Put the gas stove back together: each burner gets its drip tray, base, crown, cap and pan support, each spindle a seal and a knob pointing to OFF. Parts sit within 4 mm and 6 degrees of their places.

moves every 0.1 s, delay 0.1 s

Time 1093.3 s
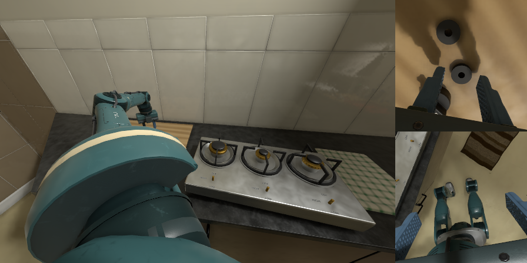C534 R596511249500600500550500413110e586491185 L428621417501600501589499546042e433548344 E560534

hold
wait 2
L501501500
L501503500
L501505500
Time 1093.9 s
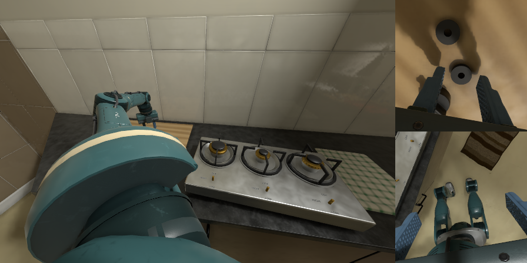C534 R596511249500600500550500413110e586491185 L428621416501600500589499546042e433548344 E560534

L500505500
L500505499
L501504499
L501502500
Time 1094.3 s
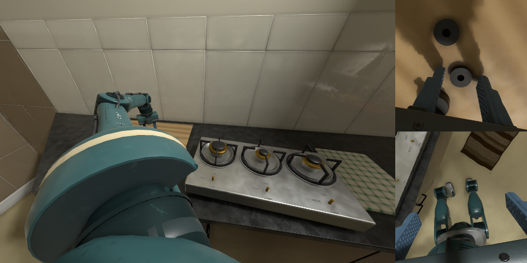C534 R596511249500600500550500413110e586491185 L428623416501600500589499546042e434549345 E560534

hold
hold
L500500500500500500492
hold
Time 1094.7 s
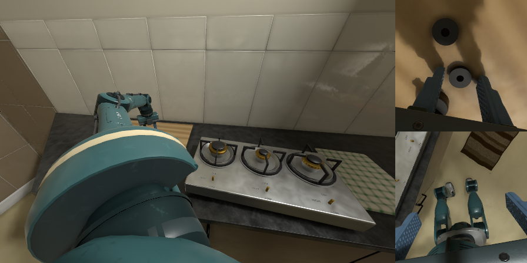C534 R596511249500600500550500413110e586491185 L429624416501600500589499546042e434549345 E560534

hold
L500500500500500500492
hold
L500500500500500500492
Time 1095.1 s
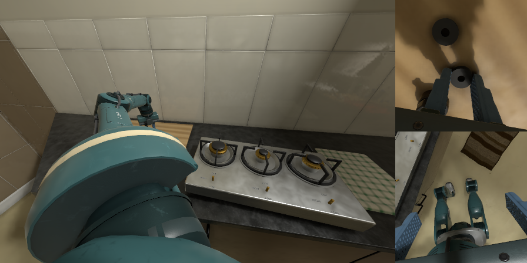C534 R596511249500600500550500413110e586491185 L429624416501600501589499546026e434549345 E560534

hold
hold
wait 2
L500496499
L501491499
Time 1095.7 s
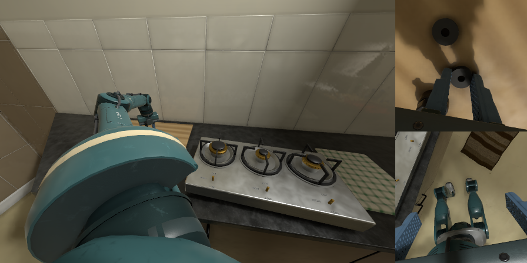C534 R596511249500600500550500413110e586491185 L429624416501600500589499546025e434549345 E560534

L501485500
L504480500500501500500
L515480497500503500500
L526481494500506500500
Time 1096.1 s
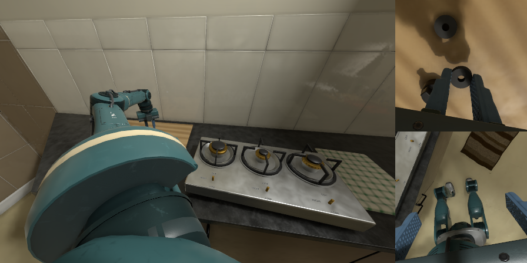C534 R596511249500600500550500413110e586491185 L430616416501600501589499545025e431548343 E560534

L535483492500508500500e491500494
L539485490500508500500
L541483488500508500500
L541481486499508500500
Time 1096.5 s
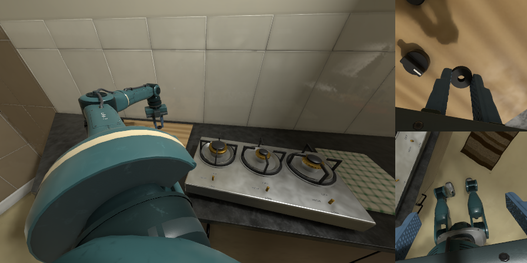C534 R596511249500600500550500413110e586491185 L446609412501600501594499534025e428547340 E560534

L541480485499508499500
L540480484500508499500
L541481483500508500500
L541484483499508500500
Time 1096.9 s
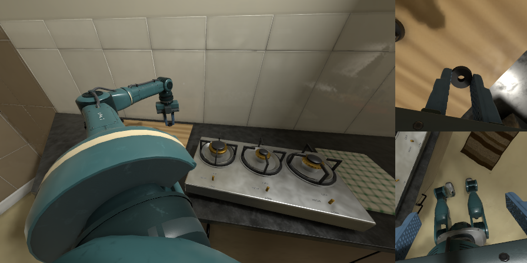C534 R596511249500600500550500413110e586491185 L463600405501600501597499523025e427546340 E560534

L542486484499508500500
L543486484500509500500
L543488482500509499500
L542491481499509499500
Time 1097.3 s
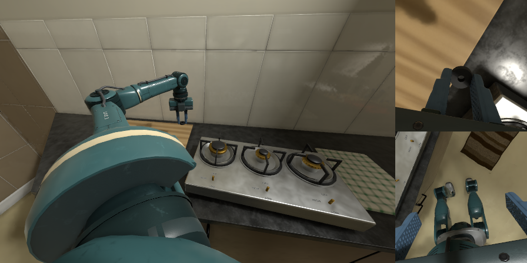C534 R596511249500600500550500413110e586491185 L482593398501600501600499510025e431546343 E560534

L541494481499509500500
L542494480500509500500
L543493479500509500500
L544492479500509500500
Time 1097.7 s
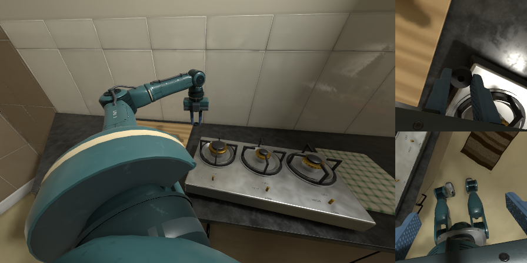C534 R596511249500600500550500413110e586491185 L500590390501600500600499496025e438547348 E560534

L544493479500509500500e526498512
Re501497498 L543494479499509500500e527496511
L542494479499509499500
L540495478500508499500
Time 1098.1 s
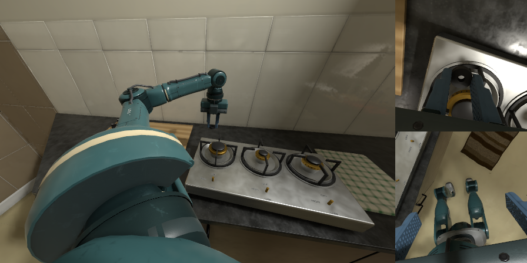C534 R596512249500600500550500413110e586491184 L519588381501600500598499483025e450547353 E560534

L538497476500509500500
L537499474500510500500
L537500472500510500500
Re499500500 L537500470500509500500e531497504
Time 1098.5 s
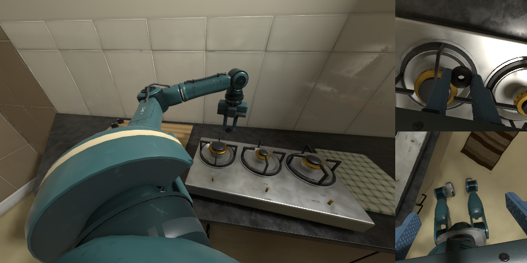C534 R596512249500600500550500413110e586491184 L536587370501600500595499469025e463547356 E560534

L537499469500509500500
L538498469500509499500
L538499470500510499500
L537499471500510500500
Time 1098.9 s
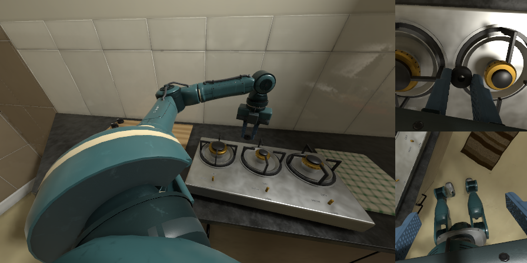C534 R596512249500600500550500413110e586491184 L552586356501600500590499456025e478546358 E560534

L537499470500509500500
L536499469500509499500
L532500467500509499500e533496492
Re501501500 L528502466500509500500
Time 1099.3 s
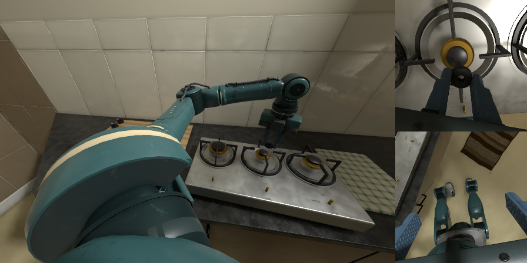C534 R596512249500600500550500413110e586491184 L568586343501600500582499443025e494547355 E560534

L529503466500508500500
L531504466499508500500
L532502464499508499500e535497483
L530502462500508499500e534495481
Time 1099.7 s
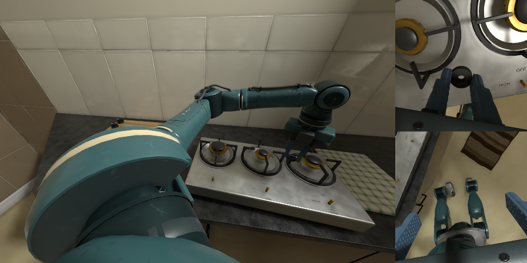C534 R596512250500600500550500413110e586491184 L581587328500600499575499433025e509546350 E560534

L526501462501508500500
L523502464500508500500
L519507470500507499500
L517511475500505499500
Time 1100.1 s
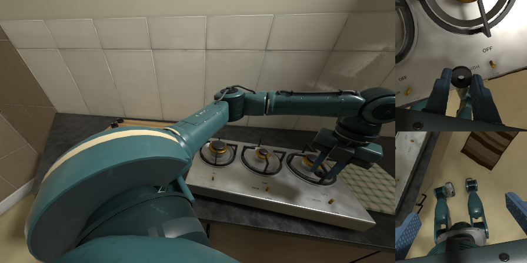C534 R596511249500600500550500413110e586491185 L592587312501600499566499425025e524544341 E560534

L517514480500504500500
L517514485500503500500
L511509492
L503503497
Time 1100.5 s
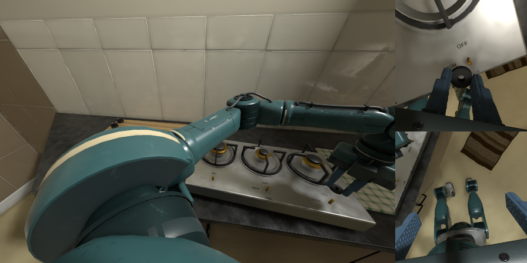C534 R596511249500600500550500413110e585491185 L599593304501600500562499422025e531547334 E560534

hold
hold
L501503500
L502506499
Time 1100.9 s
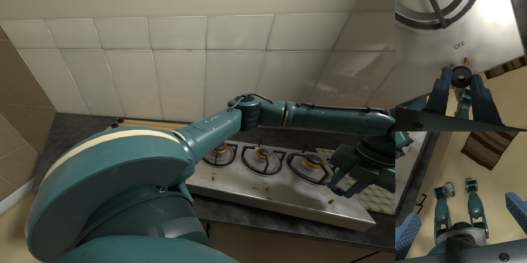C534 R596511249500600500550500413110e586491185 L600593304501600500562499422025e532547334 E560534

L503510498
L504512498
L504512498
L503511499
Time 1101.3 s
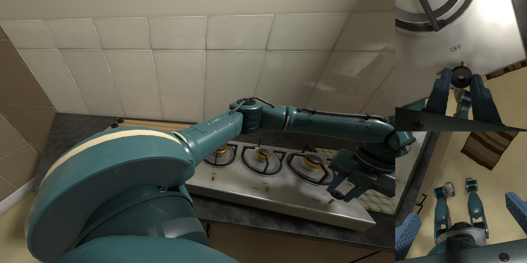C534 R596511249500600500550500413110e586491185 L601598303501600500562499422025e533549333 E560534

L501508500
L501505500
L501503500
L500502500
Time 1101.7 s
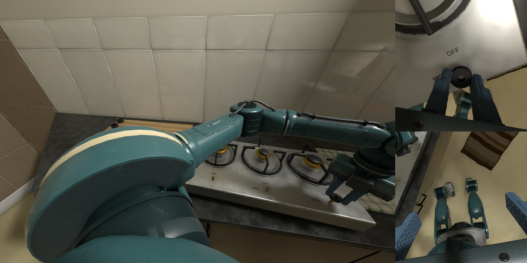C534 R596511249500600500550500413110e586491185 L602601303501600500562499422025e534551332 E560534

L500501500
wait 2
L500501501
L500502501
L499503501
